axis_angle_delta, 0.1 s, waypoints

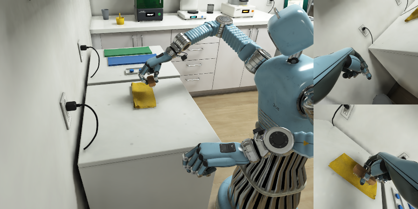R 582 -348 82, -2 1 -100, 100 -2 -2, 34, tips 16 63 127, 25 114 128, 7 114 128, -9 64 58, -22 63 51. L 549 241 63, 16 -5 -99, -92 34 -17, 8, tips 17 -66 127, 16 -112 128, 6 -69 81, -9 -63 72, -20 -61 63. Camera 766 667 600, -17 -82 -54, -98 20 0

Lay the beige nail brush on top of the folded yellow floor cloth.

right position: 3.8 0.4 -1.5; rotation: -0.23 -0.41 0.88 1.4; gripper: 1.9; thumb: 0.0 0.5 -0.1; index: -0.1 -0.5 -0.1; middle: 0.0 -0.5 -0.1; ring: 0.0 0.0 0.0; little: 0.0 -0.1 0.0
left position: 0.0 0.0 0.0; rotation: -0.31 0.19 0.93 0.4; gripper: 0.7; thumb: -0.1 0.0 0.0; index: 0.0 0.0 0.0; middle: 0.0 0.1 0.0; ring: 0.0 0.0 0.0; little: 0.1 0.0 0.0
